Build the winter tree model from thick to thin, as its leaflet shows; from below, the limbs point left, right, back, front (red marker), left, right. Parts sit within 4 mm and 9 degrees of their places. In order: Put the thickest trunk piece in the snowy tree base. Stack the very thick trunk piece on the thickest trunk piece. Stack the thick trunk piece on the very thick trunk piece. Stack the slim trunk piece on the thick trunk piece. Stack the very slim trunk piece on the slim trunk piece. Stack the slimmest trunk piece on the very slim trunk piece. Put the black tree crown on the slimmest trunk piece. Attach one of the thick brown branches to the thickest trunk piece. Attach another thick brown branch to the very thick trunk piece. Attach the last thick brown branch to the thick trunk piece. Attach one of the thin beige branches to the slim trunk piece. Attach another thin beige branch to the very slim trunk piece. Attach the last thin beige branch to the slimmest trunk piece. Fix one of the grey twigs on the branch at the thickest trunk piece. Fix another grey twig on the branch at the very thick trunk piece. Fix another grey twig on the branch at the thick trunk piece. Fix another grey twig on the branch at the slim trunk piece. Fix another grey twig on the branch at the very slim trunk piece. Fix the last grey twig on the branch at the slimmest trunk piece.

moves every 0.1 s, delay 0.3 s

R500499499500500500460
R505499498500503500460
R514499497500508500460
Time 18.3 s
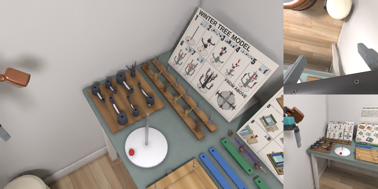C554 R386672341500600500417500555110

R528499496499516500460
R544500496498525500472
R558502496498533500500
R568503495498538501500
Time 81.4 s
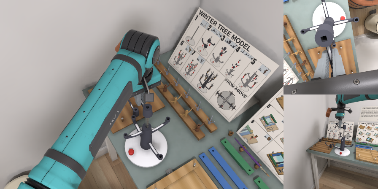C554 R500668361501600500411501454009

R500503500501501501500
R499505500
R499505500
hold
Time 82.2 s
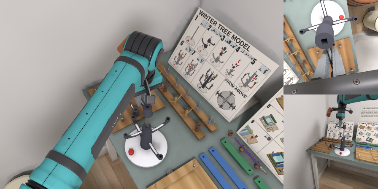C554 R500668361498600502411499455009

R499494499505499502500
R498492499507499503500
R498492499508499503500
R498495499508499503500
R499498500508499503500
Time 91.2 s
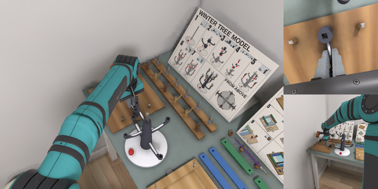C554 R489728398504600494414500449008

R501482498
R501472497500502500500
R501467496500505500500
R500463493499515499500
R498460490498526499500
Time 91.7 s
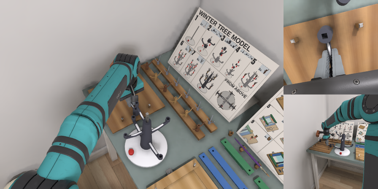C554 R489725398503600494414500449007

R497455486498538499500
R497451483498546500500
R498449481499550500500
R498450479500551500500
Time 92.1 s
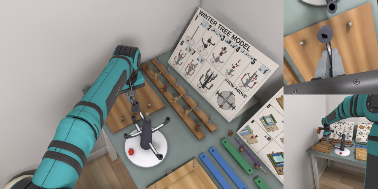C554 R489713396503600493406500467007

R499451477500551500500
R499454475500552500500
R500455473501552500500
R501457471500552500500
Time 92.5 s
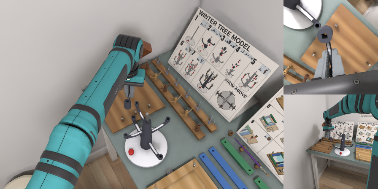C554 R489698390498600492402500521007

R503458470500552500500
R505461469500552500500
R507465468500550500500
R509470466500548500500
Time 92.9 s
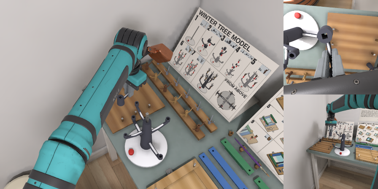C554 R489684381493600495431499572007

R511473464500548500500
R514475461499550499500
R516478458499552499500
R518482456499552500500
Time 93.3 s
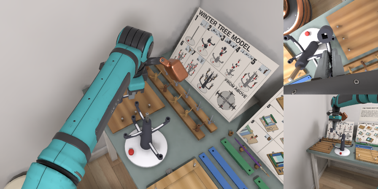C554 R492673371492600500481498598007

R519487455499550500500
R520490455499549500500
R519492457498546500500
R517493460498543500500
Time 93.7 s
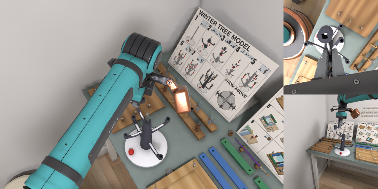C554 R497666358493600504538498593007

R513495468499535500500
R509496476499525500500
R505497486499515500500
hold
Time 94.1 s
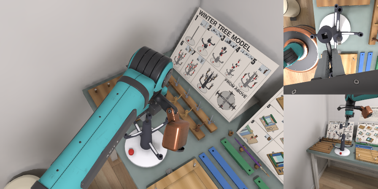C554 R503664344496600506579500562007

R501499497
hold
hold
hold
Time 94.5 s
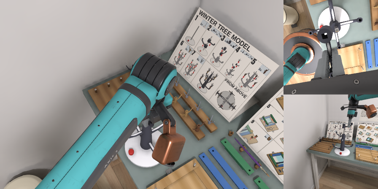C554 R505663340497600506588500547007

R506500502
R511501505501499500500
R514503506
R513505506501499499500
R508506503
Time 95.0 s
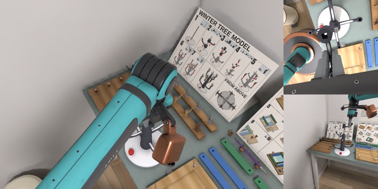C554 R505663340497600506588500547007

R504507502500500499500
R501507500
R500506500
hold
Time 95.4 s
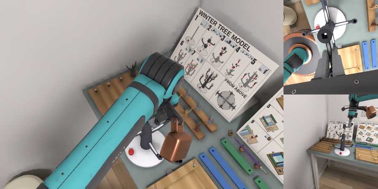C554 R509665342497600506588500548007

R499501499
hold
hold
hold
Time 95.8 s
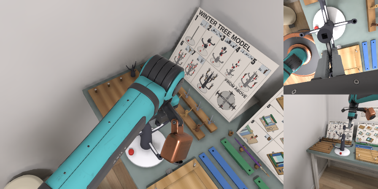C554 R510667342497600506588500548007

hold
R499508498
R498517498
R499526498
R500528498
R500523497
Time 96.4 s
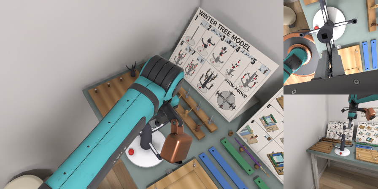C554 R510668342497600506588499548007

R500515498
R500507498
hold
hold
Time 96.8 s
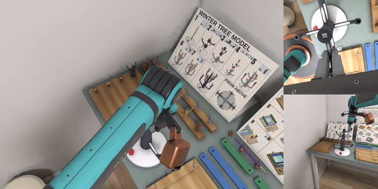C554 R510677342497600506588500548007

R499500498
hold
hold
R500498499
hold
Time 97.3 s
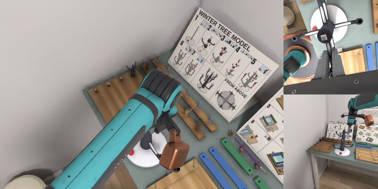C554 R510679342497600506588499548007

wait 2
R499499499501500500514
R499499499501500500513
hold
R500499499500500500500
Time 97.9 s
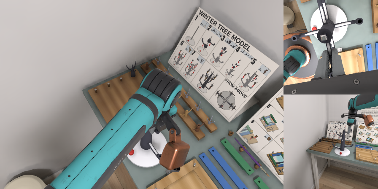C554 R510679342497600506588500548007

R499497501
R496491506
R492483513
R487476521500500501500
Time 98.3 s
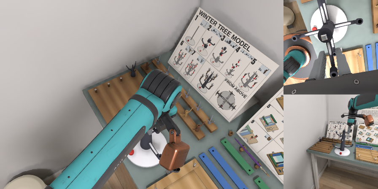C554 R510679342497600507588499548021

R484473527499499502500
R484475533
R485482539498498503517
R488492548498497504500
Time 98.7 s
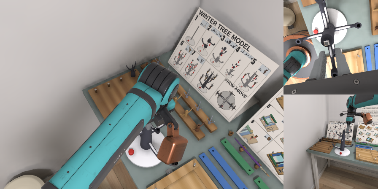C554 R508675346497600506588499548020

R490504557498495504500
R491516567498494504500
R492525572499494504500
R494532574500495504500
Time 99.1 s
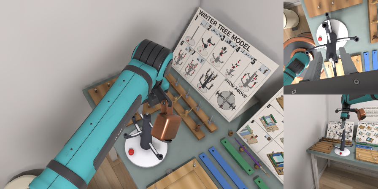C554 R503668358494600504587503549037

R494537573
R492541571503498502500
R490545569504499502500
R490547568506500501500
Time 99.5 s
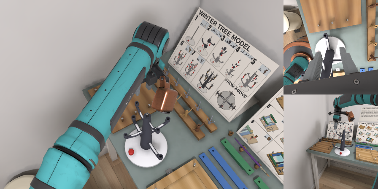C554 R501675381490599501583508555037

R490548568507501501500
R490549570509503501500
R489548570510504501500
R489545566510504501500
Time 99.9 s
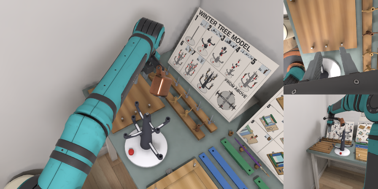C554 R499689404488599504582508556037

R489538556509504500500
R492528542507504500500
R495518527506503500500
R497508514
